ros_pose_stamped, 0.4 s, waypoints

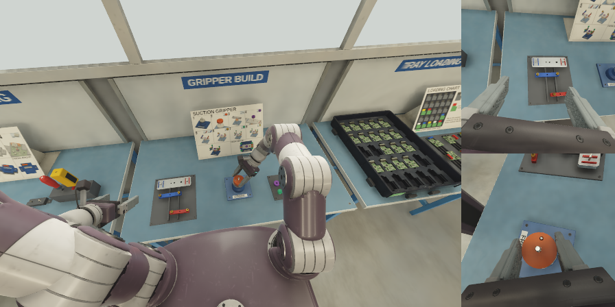R 436 -113 98, -24 58 -78, 92 39 1, 55. L 307 337 307, 66 -12 -75, -20 -98 -1, 94. Base. Camera 16 -10 889, 60 -9 -80, -15 -99 0
right_pose: {position: {x: 0.4357, y: -0.1130, z: 0.0980}, orientation: {x: -0.522, y: -0.786, z: -0.185, w: 0.274}}
right_gripper: {position: 0.0549}
left_pose: {position: {x: 0.3075, y: 0.3368, z: 0.3074}, orientation: {x: 0.929, y: -0.094, z: 0.356, w: 0.030}}
left_gripper: {position: 0.0940}
base: {forward: 0.0000, left: 0.0000, turn_left: 0.000}

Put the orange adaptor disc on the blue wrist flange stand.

right_pose: {position: {x: 0.4359, y: -0.1134, z: 0.0883}, orientation: {x: -0.522, y: -0.786, z: -0.185, w: 0.273}}
right_gripper: {position: 0.0449}
left_pose: {position: {x: 0.3075, y: 0.3365, z: 0.3075}, orientation: {x: 0.929, y: -0.094, z: 0.356, w: 0.030}}
base: {forward: -0.0001, left: 0.0000, turn_left: 0.000}
